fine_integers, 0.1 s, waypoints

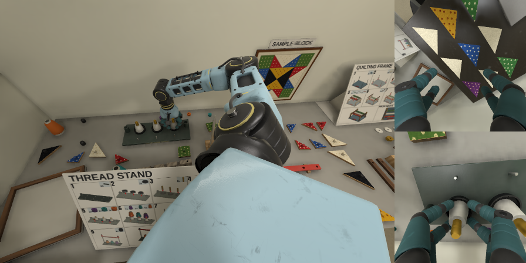R 422 -471 38, -1 -8 -100, 86 50 -5, 22, tips 19 -18 129, 19 20 129, -19 21 130, -19 -15 129. L 435 315 313, 0 0 -100, 13 99 0, 80, tips 18 48 131, 19 -48 131, -19 -49 131, -19 48 131. Base. Head -64 52. Camera 87 -68 635, 27 -55 -79, -90 -44 0
42243,-47064,3759,15520,26979,-1150,2214,1889,-1796,12923,1857,2037,12907,-1857,2080,13016,-1857,-1532,12894,43456,31535,31298,1989,31339,-28,8043,1815,4818,13077,1857,-4845,13094,-1857,-4852,13099,-1857,4839,13118,0,0,0,-11108,9102

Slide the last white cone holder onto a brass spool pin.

42243,-47064,5259,15534,26978,-1165,3537,1889,-2596,13123,1857,2537,13107,-1857,2471,13117,-1857,-2559,13126,43401,31556,31303,1868,31325,6,8004,1816,4840,13075,1857,-4843,13088,-1857,-4849,13092,-1857,4836,13109,-31,-42,3,-11068,9112
